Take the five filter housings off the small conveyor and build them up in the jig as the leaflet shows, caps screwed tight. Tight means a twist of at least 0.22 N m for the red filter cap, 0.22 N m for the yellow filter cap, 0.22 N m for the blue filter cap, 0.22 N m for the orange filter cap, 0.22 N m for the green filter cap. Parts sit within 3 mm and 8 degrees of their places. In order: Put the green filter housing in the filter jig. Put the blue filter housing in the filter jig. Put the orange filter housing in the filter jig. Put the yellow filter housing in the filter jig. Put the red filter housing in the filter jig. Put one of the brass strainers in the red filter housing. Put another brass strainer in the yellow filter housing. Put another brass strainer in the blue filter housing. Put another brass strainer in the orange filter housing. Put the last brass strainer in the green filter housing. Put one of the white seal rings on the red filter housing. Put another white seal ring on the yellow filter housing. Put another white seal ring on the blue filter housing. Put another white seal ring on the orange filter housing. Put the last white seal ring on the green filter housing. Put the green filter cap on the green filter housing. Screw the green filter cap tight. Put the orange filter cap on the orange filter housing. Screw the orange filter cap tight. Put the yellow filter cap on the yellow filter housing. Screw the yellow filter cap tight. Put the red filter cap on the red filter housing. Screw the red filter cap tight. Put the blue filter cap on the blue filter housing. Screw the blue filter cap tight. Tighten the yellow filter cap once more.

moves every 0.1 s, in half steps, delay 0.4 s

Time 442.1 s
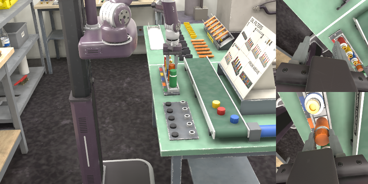C529 R536678645499600500594501467033e517557626 L527645731500600500568500427057e501527707

R500500498498616498500
R500500498498618498500
R500500498498618498500
R499500496498616498500
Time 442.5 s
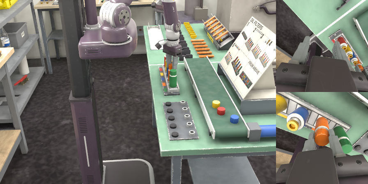C529 R536678646500600500537500407033e517557626 L527645731500600500568500427057e502527707

R499500496500616498500
R499500496500618498500
R498500498498618500500
R498500498498616500500
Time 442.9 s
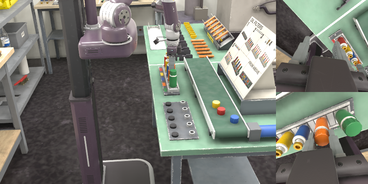C529 R536678646500600500464500407033e516557626 L527645731500600500568500427057e502527707

R498500498498616500500
R499500496498618498500
R499500496498610498500
R498500498500570500500
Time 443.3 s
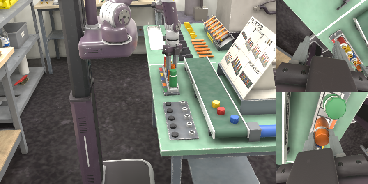C529 R536678646500600500406500466033e516557626 L527645731500600500568500427057e501527707

R498500498500526500500
hold
hold
R498500498500500500516
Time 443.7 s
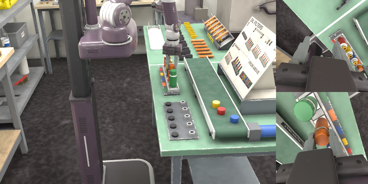C529 R536678645500600500410500544033e516557626 L527645731500600500568500427057e501527707

hold
hold
hold
R498498498500492500500
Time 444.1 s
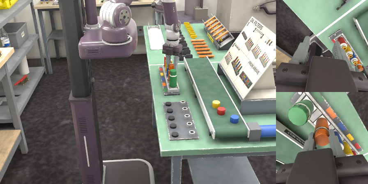C529 R536678645500600500413500548041e516557626 L527645731500600500568500427057e501527707

R498498498500452500500
R498498498502408500500
R498498498502388500500
R498498498502384500500
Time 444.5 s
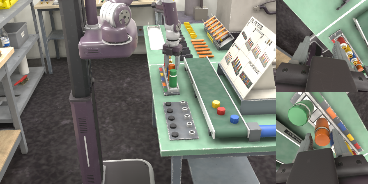C529 R536678645500600500412500547049e516557626 L527645731500600500568500427057e501527707

R498496498500384502500
R498496498500384502500
R498498500502382500500
R498498498502382500500
